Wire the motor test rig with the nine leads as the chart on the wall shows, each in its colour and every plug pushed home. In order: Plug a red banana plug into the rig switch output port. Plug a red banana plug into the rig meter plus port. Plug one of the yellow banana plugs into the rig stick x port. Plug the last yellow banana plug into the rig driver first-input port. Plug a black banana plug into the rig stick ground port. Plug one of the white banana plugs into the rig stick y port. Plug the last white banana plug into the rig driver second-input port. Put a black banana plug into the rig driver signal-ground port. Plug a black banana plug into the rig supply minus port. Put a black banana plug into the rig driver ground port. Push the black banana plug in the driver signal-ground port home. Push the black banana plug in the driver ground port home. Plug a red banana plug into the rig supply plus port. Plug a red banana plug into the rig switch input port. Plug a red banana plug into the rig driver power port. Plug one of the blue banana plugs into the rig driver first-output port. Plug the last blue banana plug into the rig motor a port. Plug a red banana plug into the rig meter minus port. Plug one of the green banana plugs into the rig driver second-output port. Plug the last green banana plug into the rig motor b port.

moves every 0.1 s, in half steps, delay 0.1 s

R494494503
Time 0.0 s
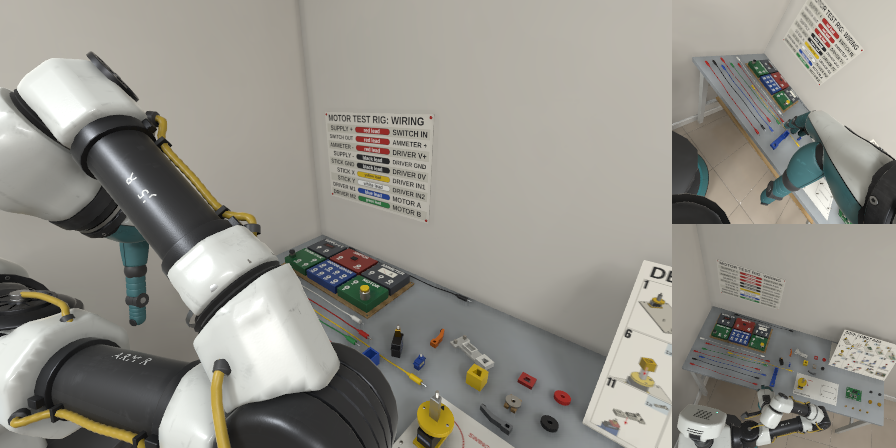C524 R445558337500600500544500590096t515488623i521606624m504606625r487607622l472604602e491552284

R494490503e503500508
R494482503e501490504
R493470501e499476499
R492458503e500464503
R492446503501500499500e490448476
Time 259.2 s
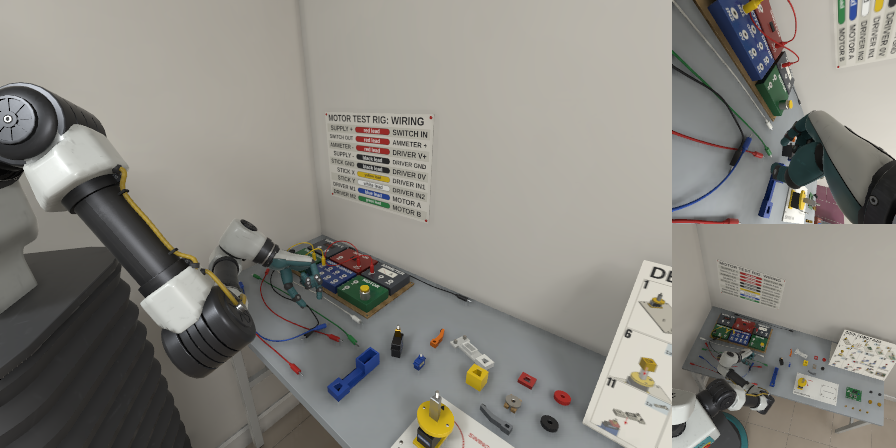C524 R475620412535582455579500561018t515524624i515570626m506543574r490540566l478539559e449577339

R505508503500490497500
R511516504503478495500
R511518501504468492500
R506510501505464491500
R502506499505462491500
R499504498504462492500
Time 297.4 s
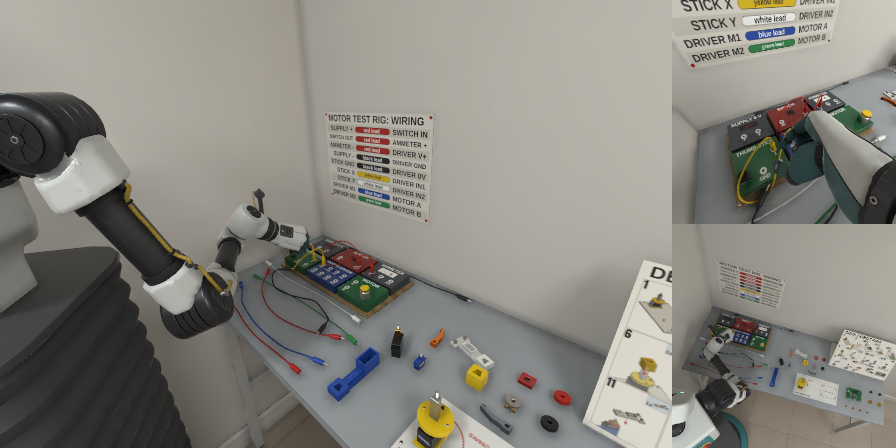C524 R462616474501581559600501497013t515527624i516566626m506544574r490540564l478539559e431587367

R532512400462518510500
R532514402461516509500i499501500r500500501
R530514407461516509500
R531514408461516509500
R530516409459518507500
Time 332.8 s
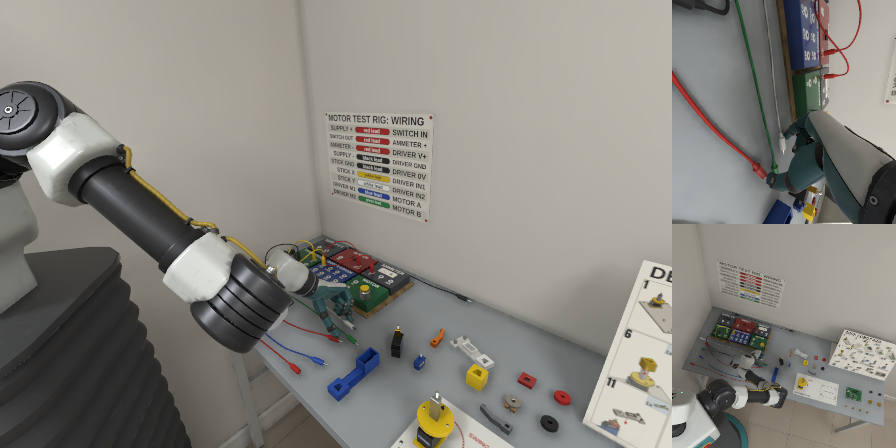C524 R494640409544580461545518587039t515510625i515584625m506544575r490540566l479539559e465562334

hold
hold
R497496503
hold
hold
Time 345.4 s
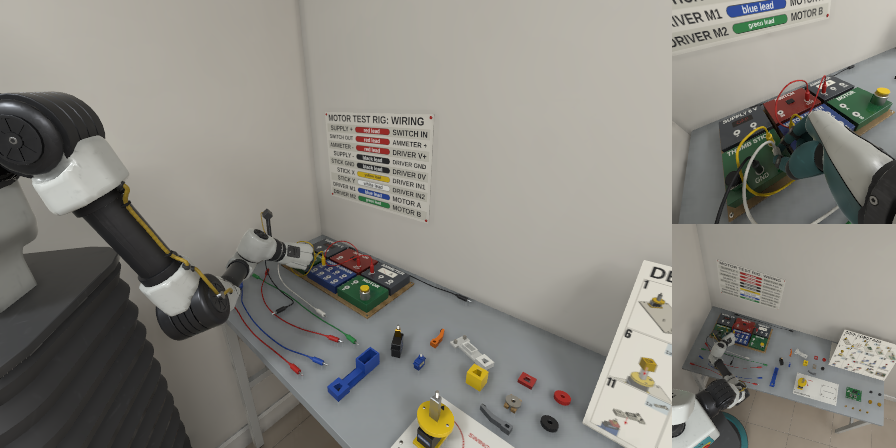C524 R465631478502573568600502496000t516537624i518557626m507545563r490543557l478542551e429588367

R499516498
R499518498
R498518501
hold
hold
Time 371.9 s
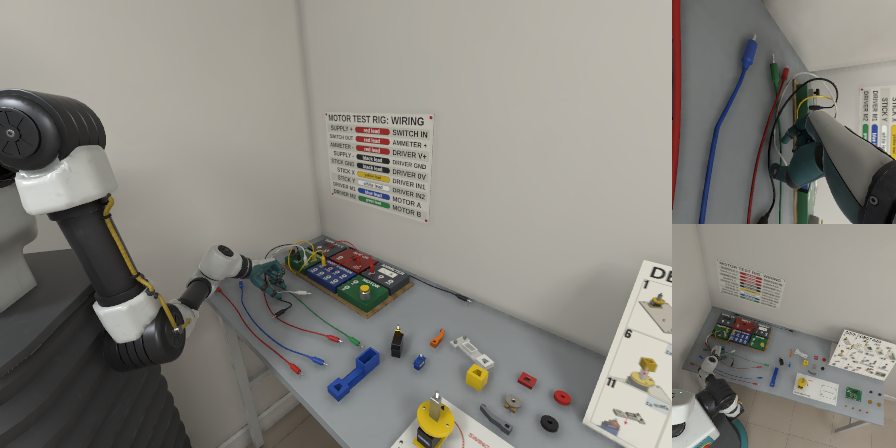C524 R447641452561579492513500599020t515524624i515573625m506544574r490540566l479539560e414592354

R504462499504502499500
R524446498505506503500
R546442496505510509500
R563450498502510512500
R566466499499510511500
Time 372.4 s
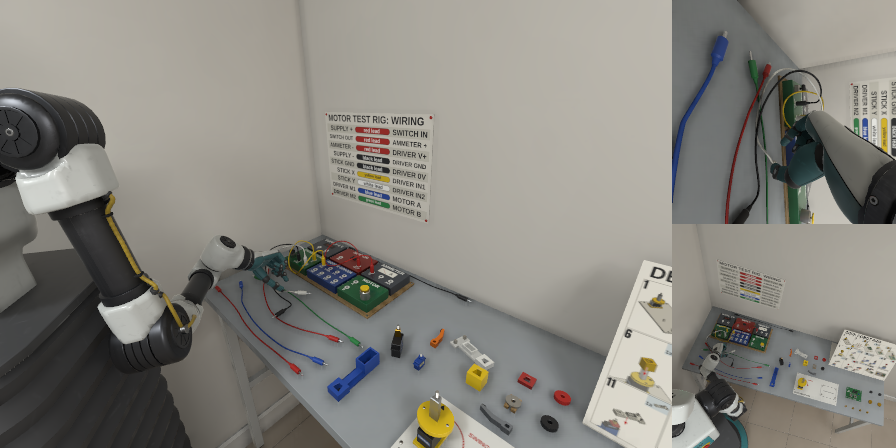C524 R452633452559580493516497599018t515524624i515570625m507543575r490540566l479539560e419591352

R550494498498506507500
R530512499498504504500
R509516498
R500506500
hold
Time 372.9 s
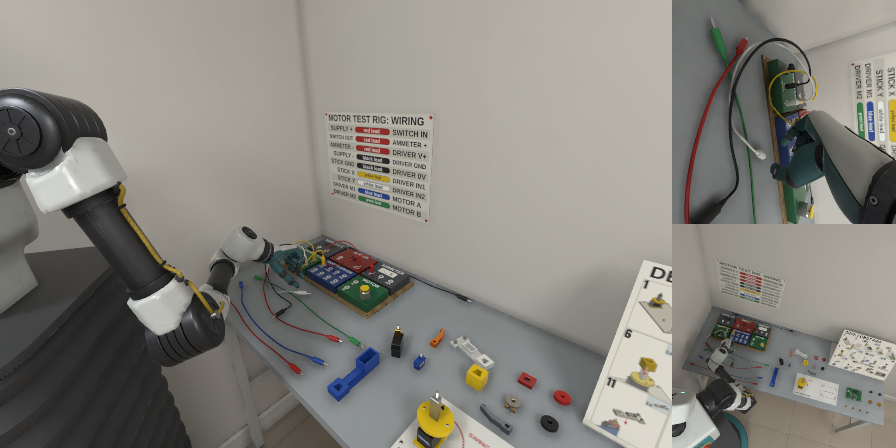C524 R462632451553584489521499598018t515524624i515570625m507543575r490540566l479539560e431588353

hold
hold
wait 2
R499510496499488498500t500502500i500499500
R502524490497476500500t500506499i500494499m500500498r500500498l500500499
R503534487497468500500t500502500i500499500m499500500r500499500l500501500
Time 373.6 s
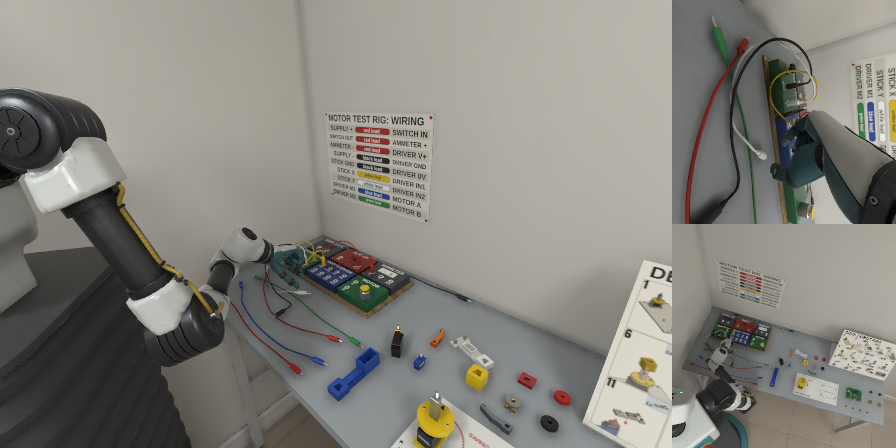C524 R462633451554584490519499598018t515524624i515570625m507543575r490540566l479539560e432588353

R502532493500468500500t500505499i500495499m500500499r500500499l500500499
R499528496500474500500t500501500i500501500m500500501r500500501l500500501
R497522497500480500500t500505499i500496499m500500499r500501499l500500499
R497510500500488500500t500499500i500501500m500500501r500500501l501500500
R497504500t500504499i500496499m500500499r500500499l501500499
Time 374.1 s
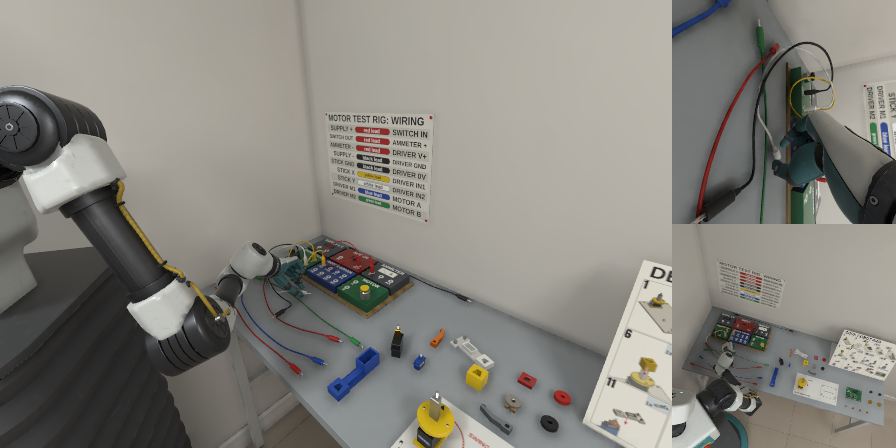C524 R463640450555583502496500600010t515529624i515566625m506543574r490540565l478539559e436585347

Rt500497501i500504501m500500501r500500501l500500501
Rt500502500i500499500m500501500r499500500l500500501
Rt501505499i501495499m500500497r500500497l500500498
Rt500497501i499500501m500500501r500500501l501500500
Ri499502501r500500501l500500501
Rm500500502r500500502
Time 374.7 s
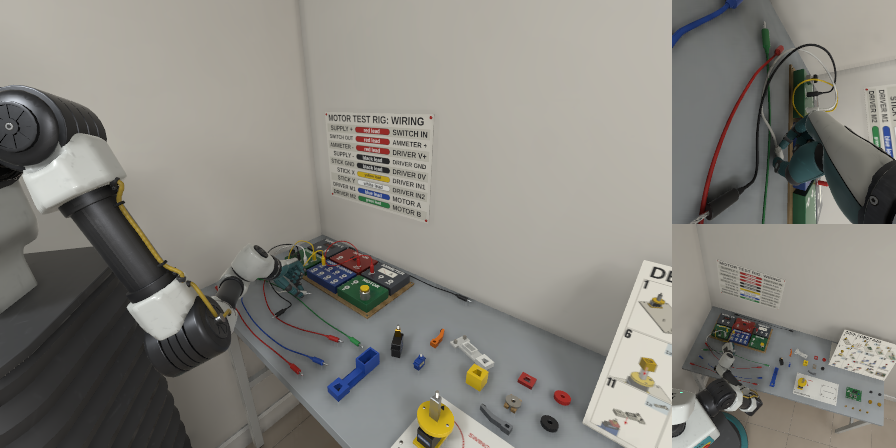C524 R463641450555583503494500600006t516532623i516563624m506543572r490540564l479539558e437585346

Rt500498500
R498498501500500497500t500507500i500495500
R497502503501502494500
R494502502i501495500
Rt500506500i501495500
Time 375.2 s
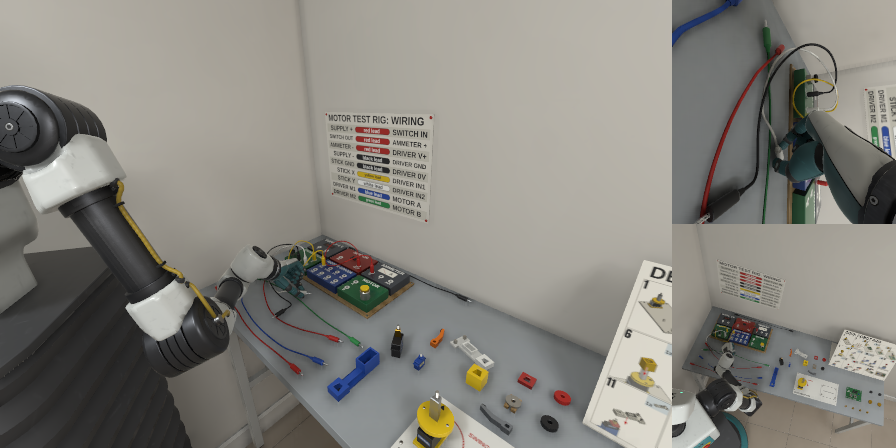C524 R463642450557582503494500600005t515533625i515562626m507543574r490540566l478539560e436586346

Rt500505500i500495500
Rt500506500i500495500
Rt500504498i500496498l501500499
Rt501508497i501492497m500500498r500500498l501500498
Rt501512495i502488495m500500497r500500497l501500497
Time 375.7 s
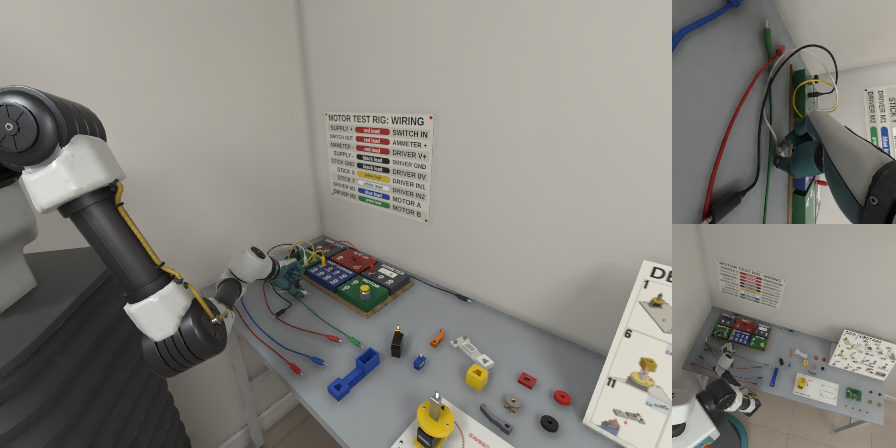C524 R463642450557582503495500600000t515536625i516559625m507543574r490540566l479539559e435586347

R498498501i502489496m500500497r500500497
Rt501508498i501493498m500500497r500500497l501500497
Rt501505498i501496499m500500497r500500497
Rm500500497r500500497l500500498
Rm500500497r500501498l500501498
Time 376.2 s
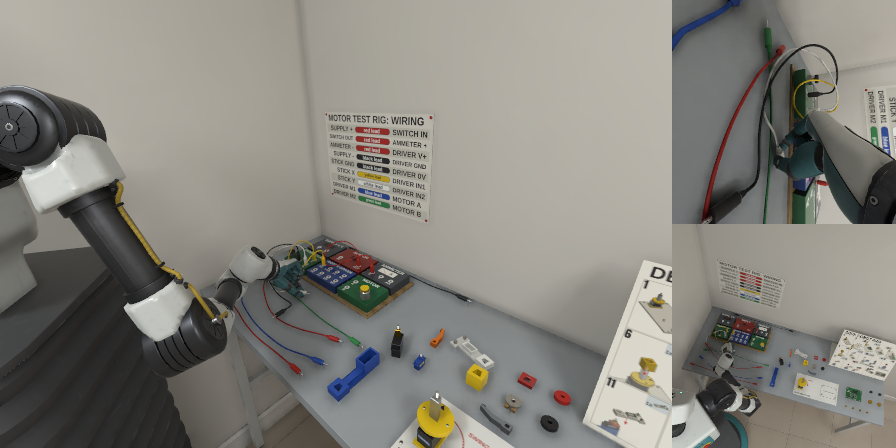C524 R463642450557582503495500600000t515536624i516559625m507544569r490540561l479539555e435586347

hold
hold
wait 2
R498500501r499501499
Rt500506498i500495498
Rt500507498i500494498m500501499
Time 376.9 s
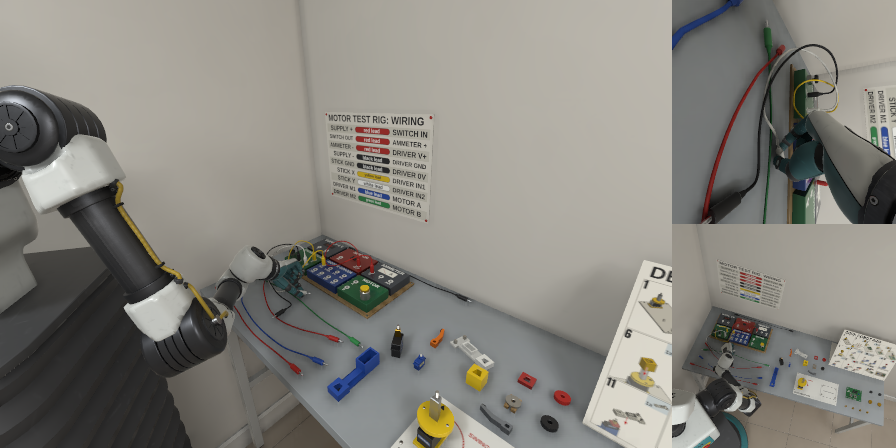C524 R463642450557582503495500600000t515536624i516558625m507544567r490541559l479540554e435586347

Rt500509498i501493498m500501498r500501499l500501499
Rr500501498
R500494500t501511497i502491497m500500498l500501498
R500472500504504499500t501512496i502490497m500500498r500501498
R500448500510508500500
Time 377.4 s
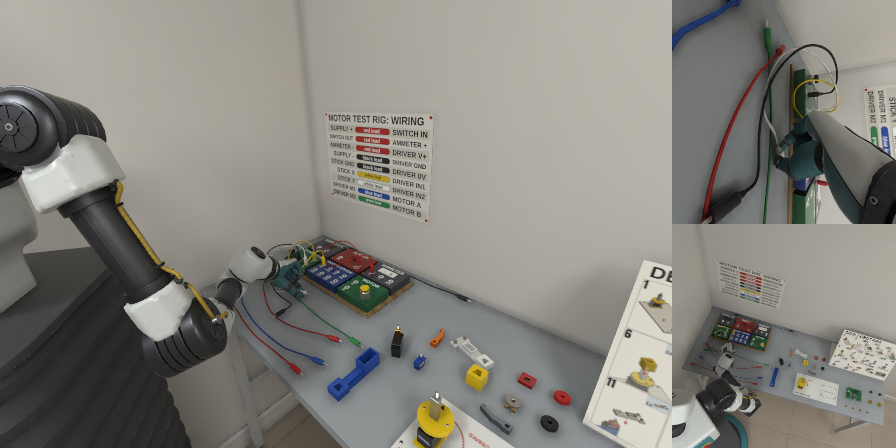C524 R463640450557582503495500600000t515537624i516558625m507545564r490542557l478542552e435586346

R498436501515516506500t501508498i501493498
R500442500518522513500t500504499i500495499
R500448500522528518500m500500502r500500501l500499501
R503452500525530518500r500499502l500499502
R503454503525530518500m500500502
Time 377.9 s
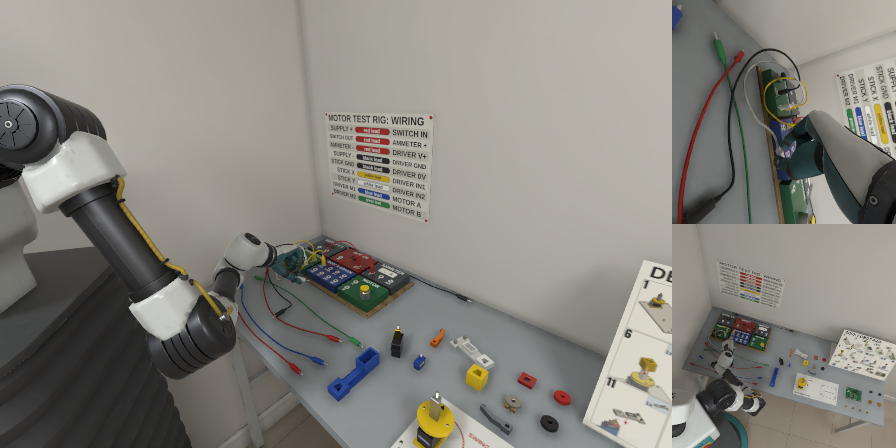C524 R463628450550586506512486598001t515536625i516559626m507545564r490542557l478541552e440583344

R505456503524528517500
R507458502522528518500
R508458504522528518500
R512458508524528517500
R515462509524528517500
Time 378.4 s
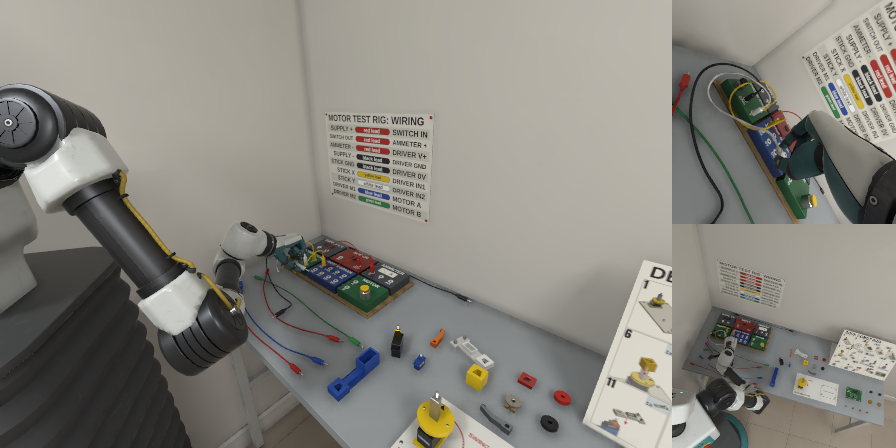C524 R464619451538591514538471587001t515536625i516559626m507545566r490542558l478541553e445580343

R519464511524528517500
R521468514525530518500
R524470517525530518500
R527474517524528517500
R528480519524528517500
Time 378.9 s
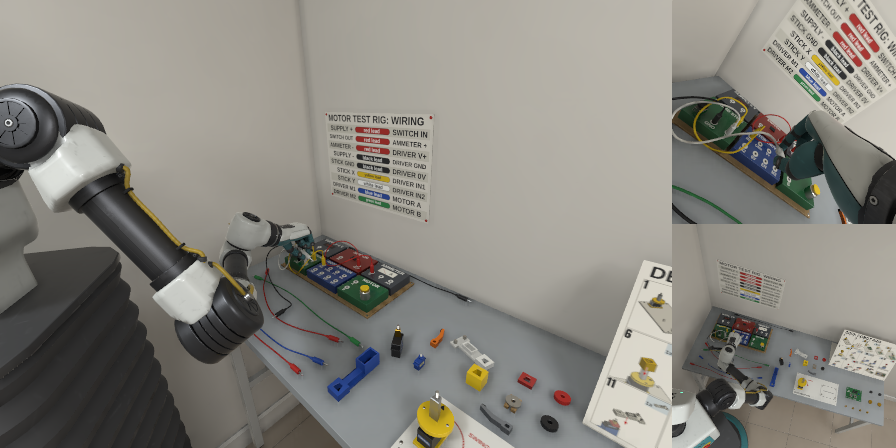C524 R470611454529592525563462568001t515536625i516559626m507545566r490542558l478541553e451577345

R529486517525528518500
R531492519523528520500
R529500517523528520500
R525512516522528521500
R519524511522526524500
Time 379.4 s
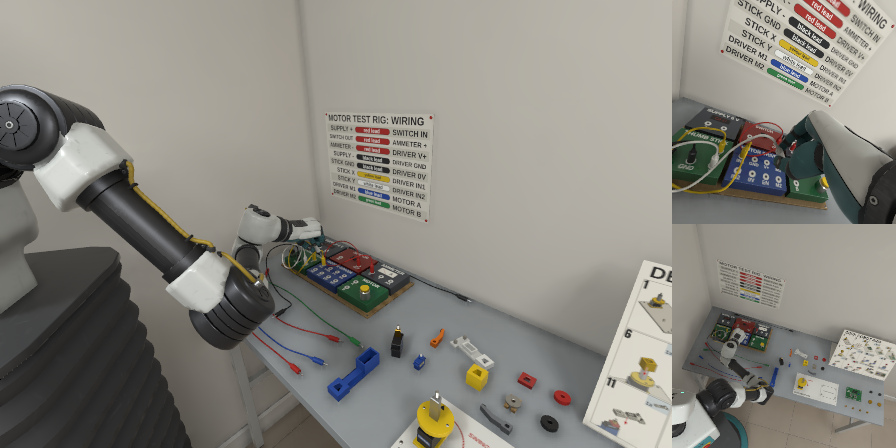C524 R478610459520590539584464540001t515536625i516559626m507545566r490542559l478541553e454576350

R511530507520524525500
R505534503520524525500
R500536500520526525500
R497538500521526526500
R494536505523524525500
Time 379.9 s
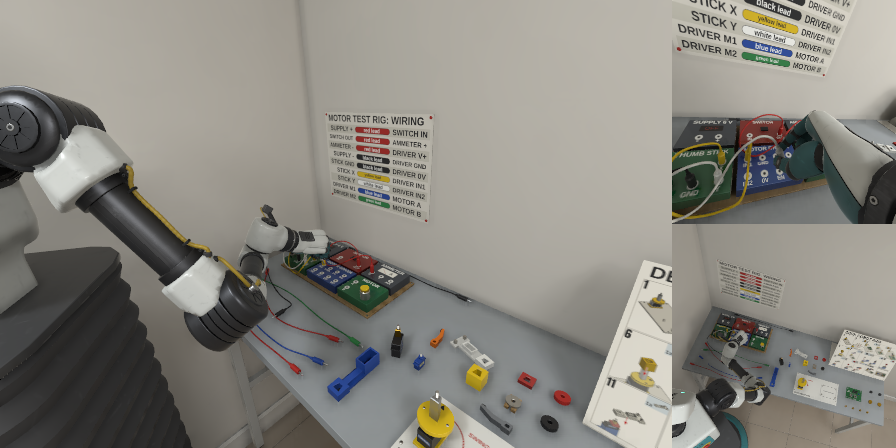C524 R479619460511585551596478515001t515536625i516559626m507545566r490542559l478541553e450579351

R492532509523524525500
R485530520521522526500
R477524532520520525500
R473514540515512519500
R473504537509504511500
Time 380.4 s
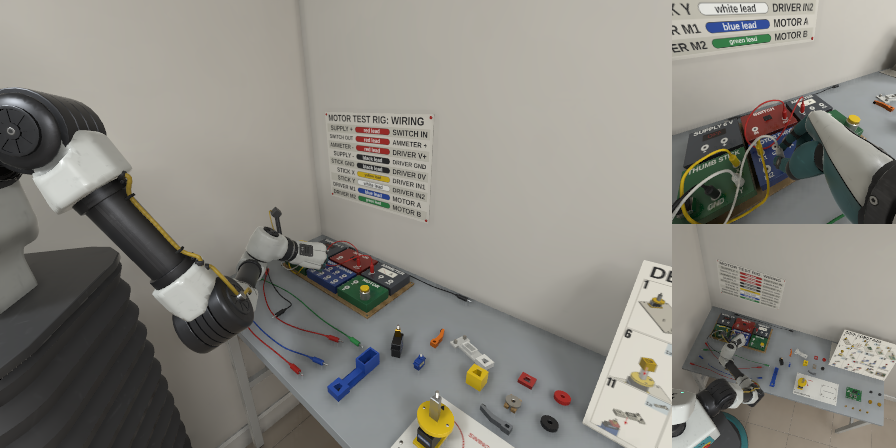C524 R476626465505577563600497497001t515536625i516559626m507545566r490542559l478541553e444583355

R482498525504500505500
Rt501507498i501494498m500499501r500500501l501500501
hold
hold
R499498498
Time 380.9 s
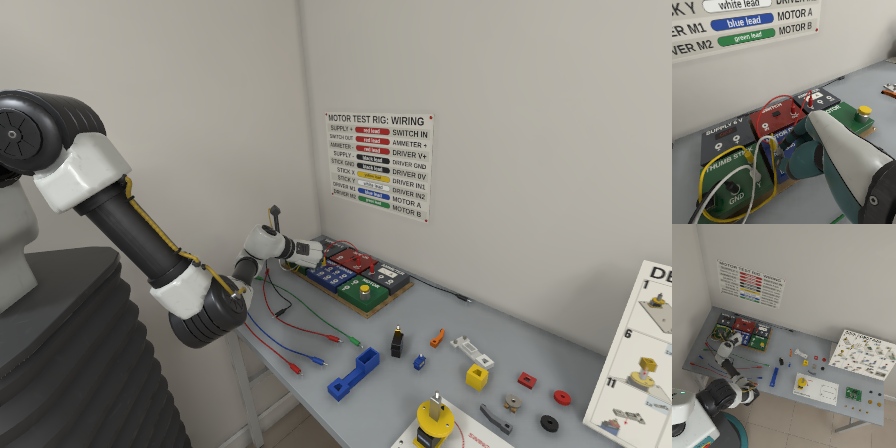C524 R473626470503576565600500496000t515536625i516559626m507544567r490542559l479541554e440585359

hold
hold
R498502501502500506500
R498508504503502510500
R500510503
R498506501
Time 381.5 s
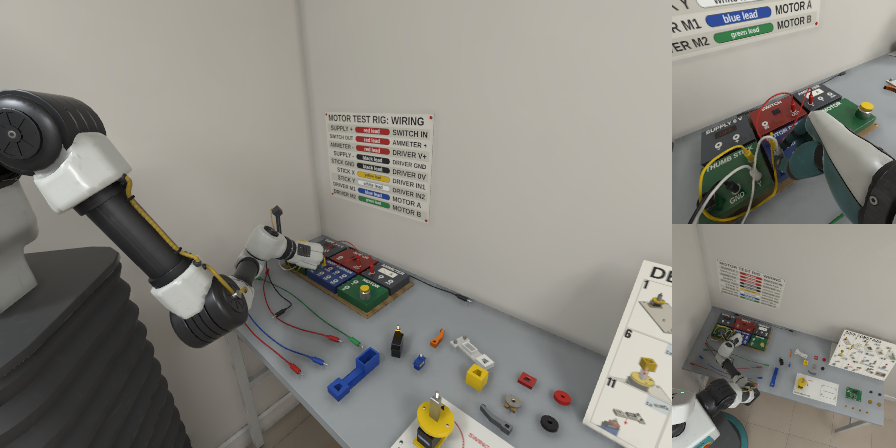C524 R473627470500575566600504496000t515536625i516559626m507544567r490542560l479541554e440584359

R497506500
R497504500
R498506501
R498508501i501494498
Rt500508498i501492498r500500499l500500499
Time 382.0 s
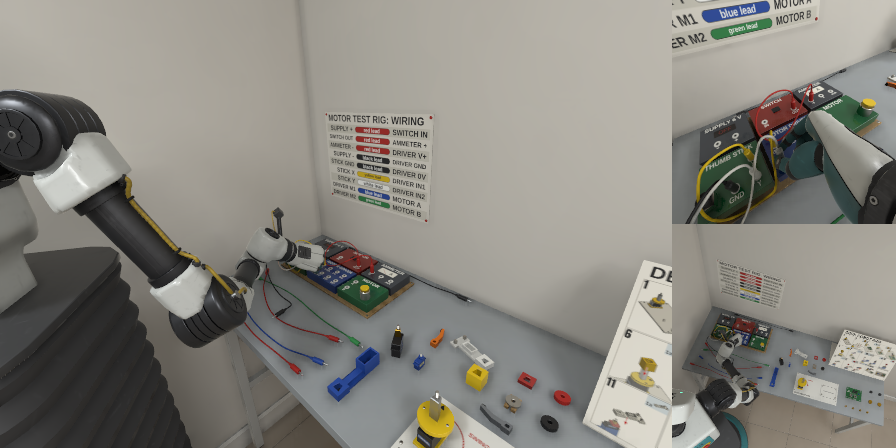C524 R473629470500575567600504495000t515536625i516559626m507544567r490542560l479541554e440585360

R497502500t500509497i501491497m500501499r500501498
Rt500511497i501490497m500501498l500501498
Rt501512496i502489496m500501497r500501498
Rt501513496i502488496l500501498
Rr500501498
R498504501
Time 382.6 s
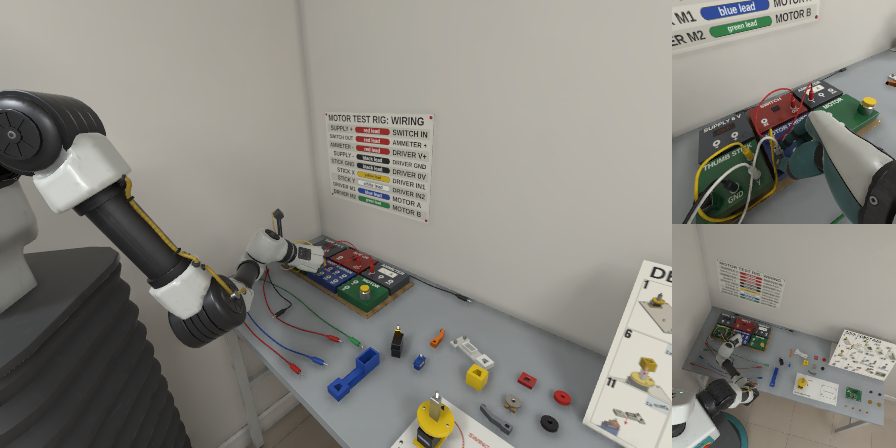C524 R473629470500575567600504495000t516537625i516558625m507545564r490543557l478542551e439585360

R498506501m500500499
R497508500
R499508498
hold
hold
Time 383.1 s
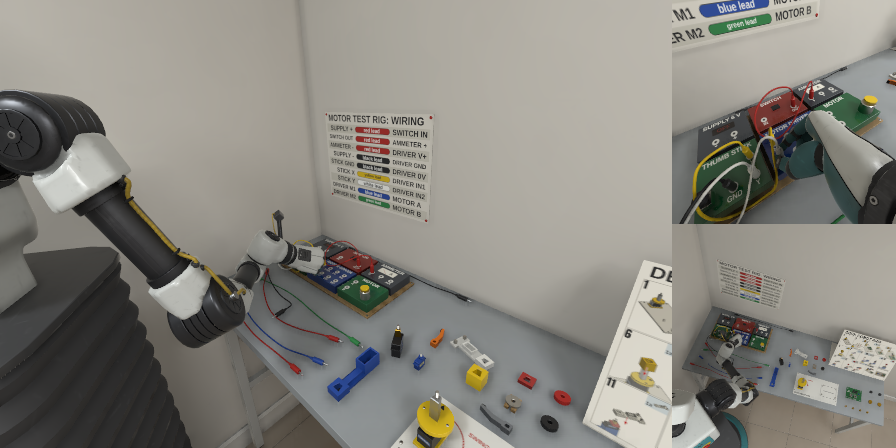C524 R473630470500574567600504496000t516537625i516558625m507545563r490543556l478542551e439585360

hold
R497504500
R498506501
R498508501
hold
R499508498
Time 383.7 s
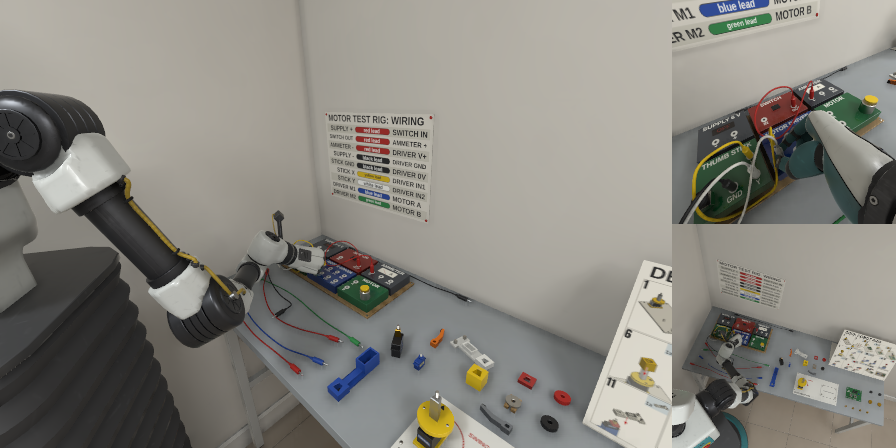C524 R473631470500574567600504496000t516537625i516558625m507545563r490543556l478542551e439585360

hold
hold
hold
R497508500t500516495i503485495
Rt500517494i503485494
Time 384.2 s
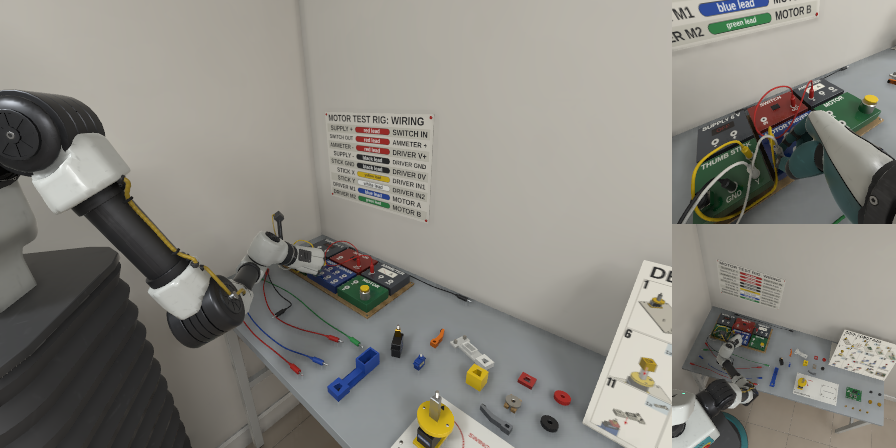C524 R473631470500574567600504496000t517537625i516558625m507545563r490543556l478542551e439585360

R496510501i502484494
R497512500
R497514500
R497516500
R497516500
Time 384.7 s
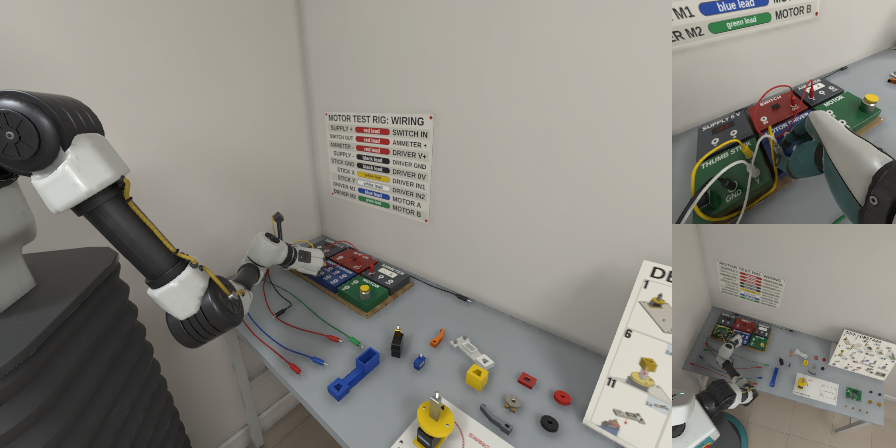C524 R473631470500574567600504496000t518537625i516558625m507545563r490543556l478542551e438585360

R497518500
hold
hold
hold
R497504500
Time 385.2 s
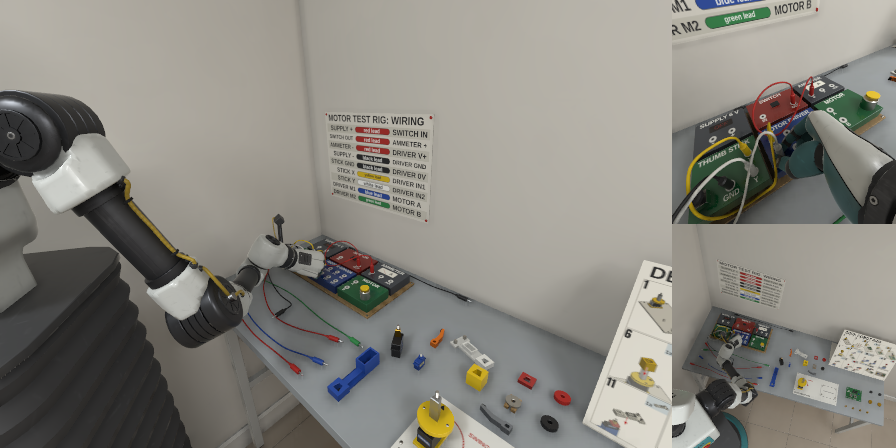C524 R473633470500574567600504495000t517537625i516558625m507545563r490543556l478542551e438586361

hold
hold
R497500500
R498496501t499512496i502488496m499500502r499499501l501499501
Rt499501498i501498498m500497504r500498504l501499504
R498496501t498492500i499507500m500499506r500499506l500499505
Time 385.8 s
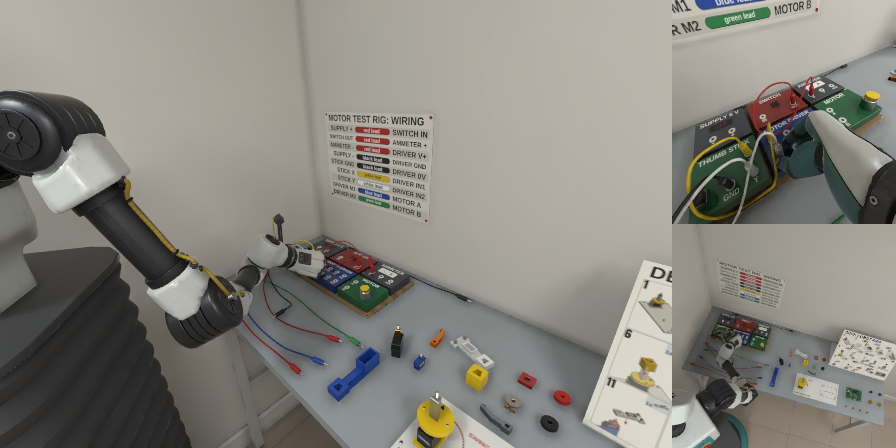C524 R473633470500575567600504495000t517537625i516558625m507545563r490543556l478542551e438585360

R500488500499500496500t499490500i499508500m500500509r500498508l501498507
R500480500498500491500t499490500i499509500l500499505
R500482500498500491500t500495500i500504500l500499503
Rt500499500i500501500m500500502r500500502l500500501
Rr500500501
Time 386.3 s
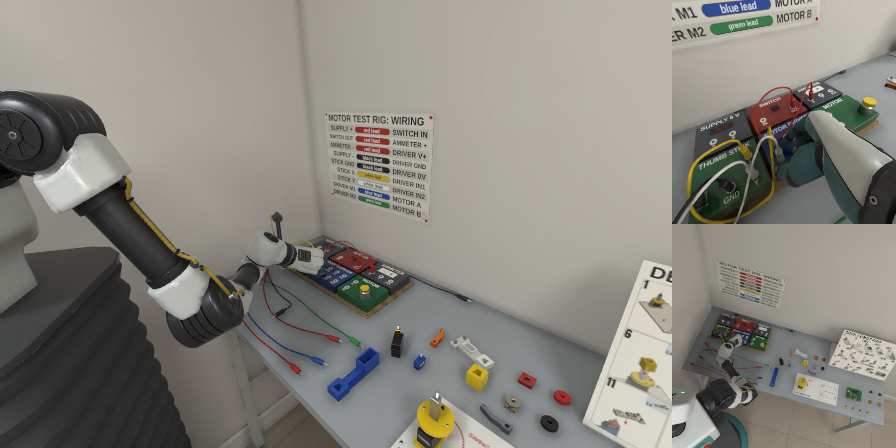C524 R474631470503575566600501495014t515526624i515567625m507544573r490540565l478539559e438585360

Ri500499500
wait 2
R499496498500498500500t500505500i500496500
hold
Rt500505500i500496500
R498498501t500504500i500496500
Rt500504500i500496500
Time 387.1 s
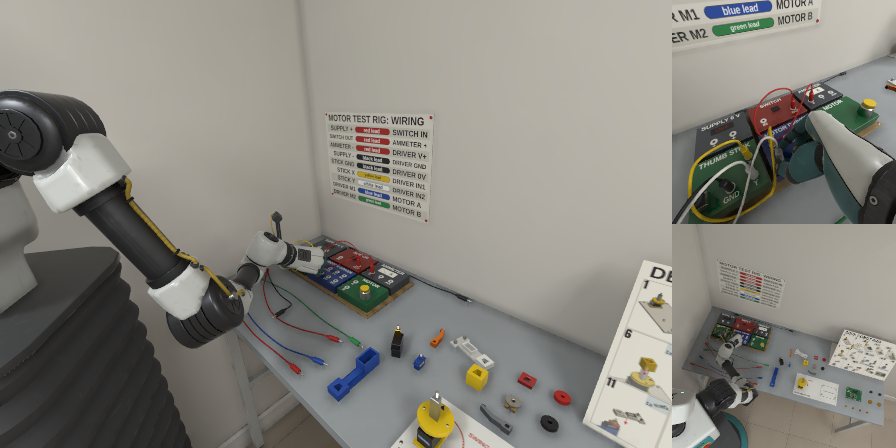C524 R474631470502575566600500496007t515531624i515563625m507543574r490540566l479539559e438585360

Rt500504500i500496500
Rt500499500i501496500
Ri501496500
Ri501495500
R499498498t500507498i500495498
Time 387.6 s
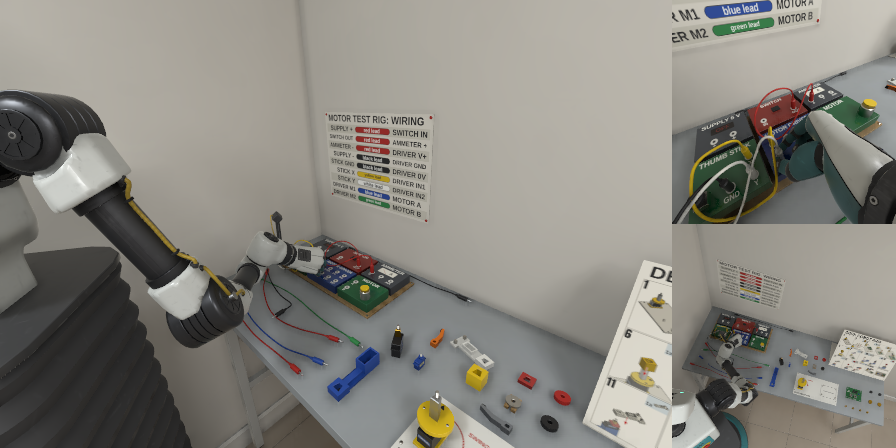C524 R474631470502575566600500496003t515533625i516558626m507543574r490540566l479539559e438585360

R499500498t501520494i502484494m500500497r500500498l500500498
R499504498t503531488i505475487r500500497l501500497
R497510500t504532486i506472485m500500497r500500497
R497514497m500500497r500500497l501501497
R497518497m500500497r500500497
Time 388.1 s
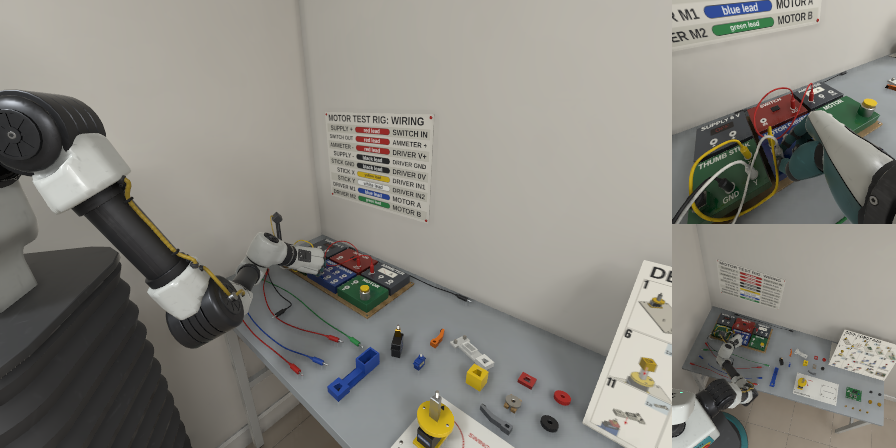C524 R474631470502575566600500496000t516536624i516556625m507544571r490540563l479539557e438585360

R500522497m500500497r500500497l500500498
R499526498m500500497r500500497l500500498
R499526498
Rm500500497r500501497l500501498
hold
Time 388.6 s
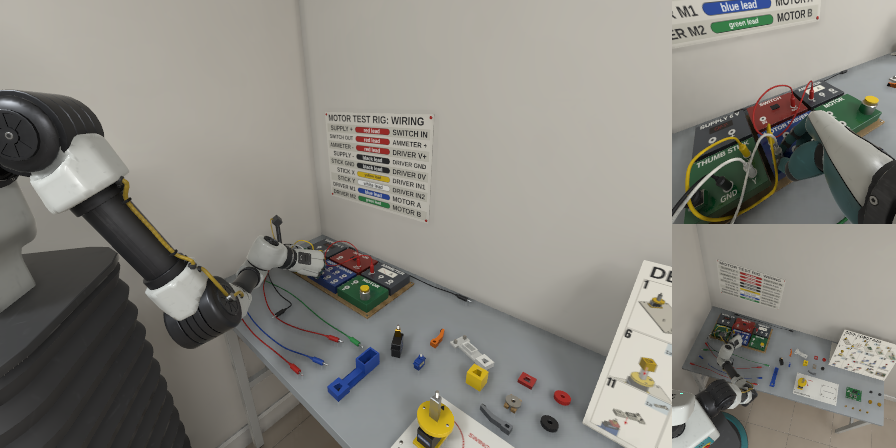C524 R474633470503574567600500497000t518536624i516555625m507544567r490540559l479540553e437586360

R499518498t501531486m500500497l500501498
hold
Rm500501498r500501499l500501499
R499514498
R499506498
R497504497r499502499
R497504497
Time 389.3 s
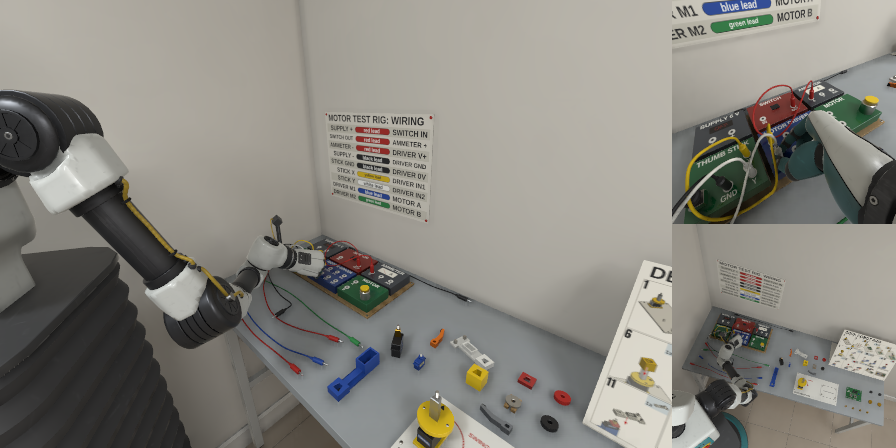C524 R474633470502575567600500497000t518536624i516555625m507545563r490542556l478542551e437586360

R497506497
R499512498
R497516500
R499520498
R499522498
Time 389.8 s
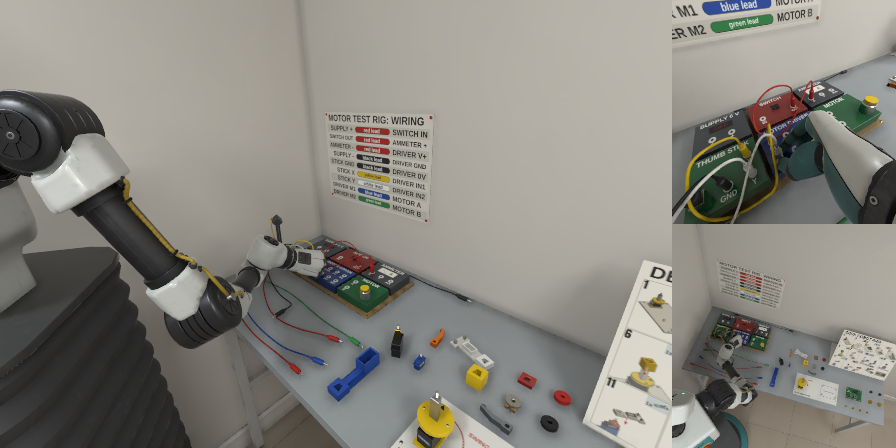C524 R474633470503575566600500497000t517536624i516555625m507545563r490543556l478542551e437586360

hold
hold
R499512498
R497504500
R497502500
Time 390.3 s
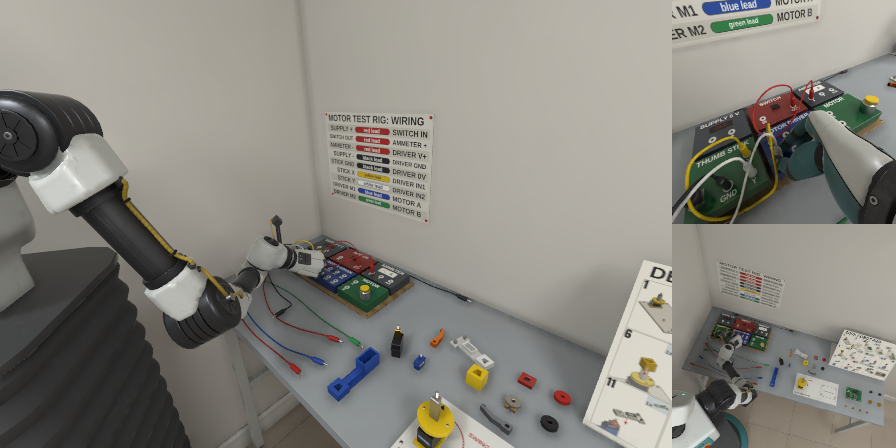C524 R474633470502575567600500497000t518535624i516555625m507545563r490543556l478542551e437586360

hold
R497508500
R497514500
R499518498
R499522498
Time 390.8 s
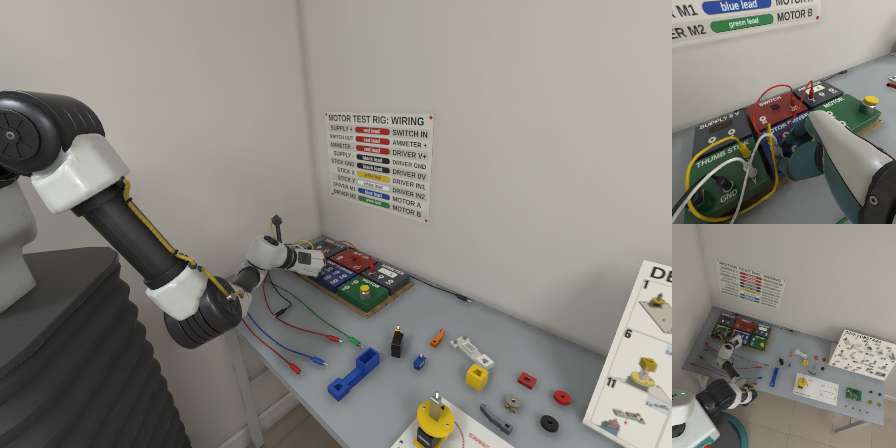C524 R474633470503575566600500496000t517536624i516555625m507545563r490543556l478542551e437586360

R499522498
hold
hold
R497508500t501528488i505476488m500500501r500500501l500500501
R497496500t499513494i502490495m500500502r500499502
R498494501t497495499i499508500m499500506r500498505l501499504
